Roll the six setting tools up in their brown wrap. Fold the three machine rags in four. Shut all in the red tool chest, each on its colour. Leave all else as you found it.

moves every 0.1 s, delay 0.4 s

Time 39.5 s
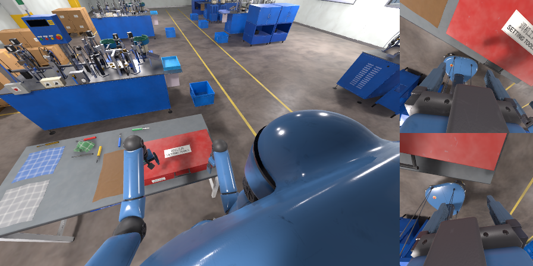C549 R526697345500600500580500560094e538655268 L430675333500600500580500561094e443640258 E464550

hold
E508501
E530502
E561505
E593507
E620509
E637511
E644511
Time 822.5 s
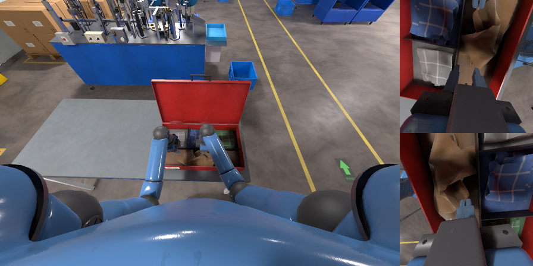C558 R505699340490599499495500600002e545648269 L468693340521597510499510401033e449651256 E500558

R501492495503500502500
R502493494503500501500
R501492494502500501500
R501493492502500502500
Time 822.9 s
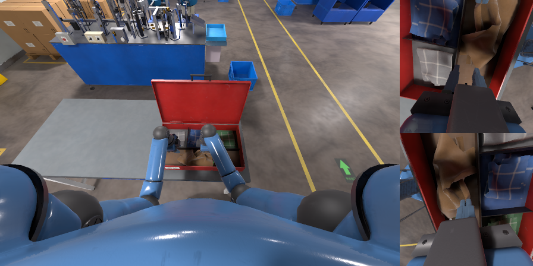C558 R505695339488599502495497600002e546649267 L467693340521597510499510401033e449651256 E500558

R502493492503500502500
R502494492
R501494493502500501500
R501495495
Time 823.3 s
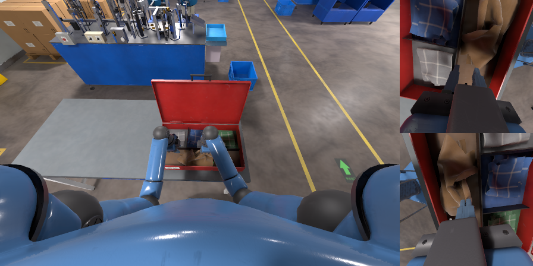C558 R506692336486599506495493600002e548650263 L467693340521597510499510401033e449651256 E500558

R501497496501500501500
hold
R500500499
hold
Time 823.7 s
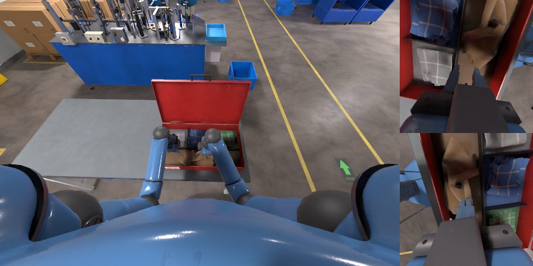C558 R507689333484598509495490599002e550651258 L467693340521597510499510401033e449651256 E500558

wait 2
L501500500499496500500
R501499500501500501500 L502500501498491500500
R501499499501500502500 L502500502497487500500
R502500499500499502500 L503500502496484500500
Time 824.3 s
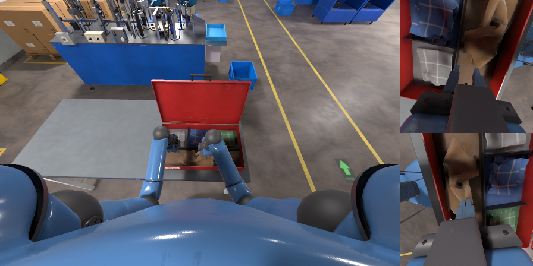C558 R507689332483598510495489599002e550651257 L467693340521597510499510401033e449651256 E500558

R502500499500499502500 L504501501496483499500
R501499499500500502500 L504501501497483499500
R501499499500500502500 L504501502497483500500
R502499499 L504501502496484500500
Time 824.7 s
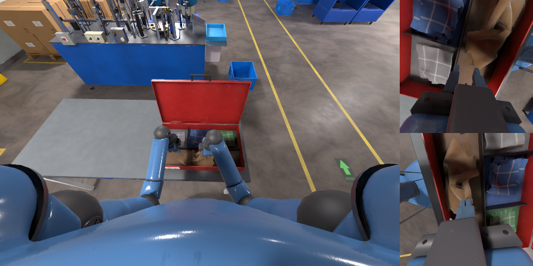C558 R507689332481598510496489599002e551651256 L468693341520598510511508401033e449651256 E500558

R502499499501500502500 L504501501496484499500
R502500498 L504502502496483499500
R502500498500500502500 L504502502496483500500
R502499499500499502500 L504502501496483500500
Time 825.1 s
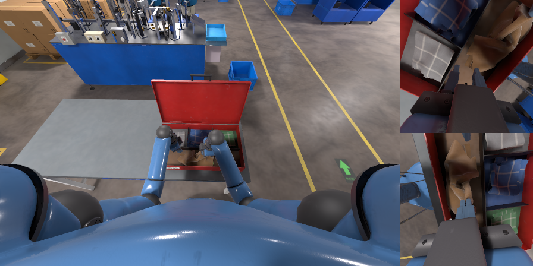C558 R508689331478597510495489599002e552652255 L470694341518598509537502407033e450651258 E500558

R502499499500499502500 L505502501497484500500
R501500499500500502500 L505503502497484500500
R501500499501500502500 L504503502497483500500
R501500498501500502500 L504504502498483500500
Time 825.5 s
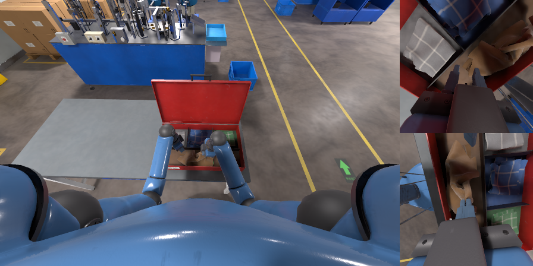C558 R509688331476596510495488599002e553652253 L471695342517598508560496420033e450651260 E500558

R501500498501500502500 L504505501498483500500
R502500498501500502500 L504506501497483500500
R503500498501500502500 L504507502498483501500
R502499498501499502500 L504507502498483501500
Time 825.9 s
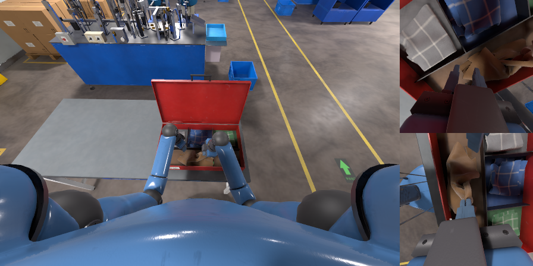C558 R509688330473596511495488599002e553652252 L473696343515599507579493439033e451651261 E500558

R501499498501499502500 L504507501497483500500
R501500498501500502500 L504507502498484500500
R501500498 L505507502498485500500
R501499497501500501500 L505506501498486500500
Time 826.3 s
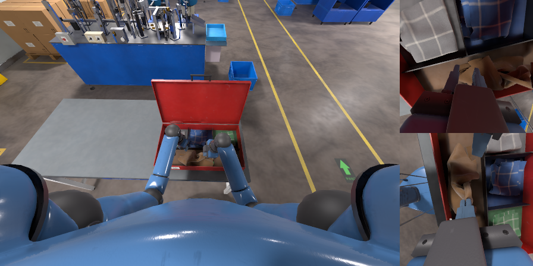C558 R510689329470595512496486599002e554652250 L475699344512599507592491462033e452650262 E500558

R501499498 L503505501498489501500
R501499499500500501500 L502504501499493501500
R501500499500500501500 L501503500500497500500
R500500499
